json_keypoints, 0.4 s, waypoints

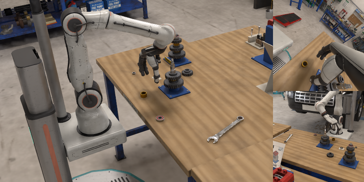R 407 62 113, 1 -1 -100, -12 99 -1, 88, tips 21 12 177, 33 121 178, 9 121 178, -14 57 94, -30 56 84. Base. Camera -258 -1470 998, 31 81 -50, 91 -40 -10
{"arm": {"points": [406.3, 63.3, 233.4, 413.5, 9.0, 113.9, 401.0, 115.9, 113.0], "thumb": [21.3, 11.9, 176.7], "index": [33.5, 120.9, 178.1], "middle": [8.5, 121.0, 178.0], "ring": [-14.0, 57.2, 93.8], "little": [-30.5, 55.5, 84.2]}, "base": [0.0, 0.0, 0.000]}

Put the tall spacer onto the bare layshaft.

{"arm": {"points": [363.6, 71.8, 188.8, 372.8, 19.1, 68.8, 354.1, 124.8, 68.9], "thumb": [21.3, 13.0, 176.7], "index": [33.5, 119.2, 178.1], "middle": [8.5, 119.4, 177.9], "little": [-30.1, 55.7, 84.1]}}
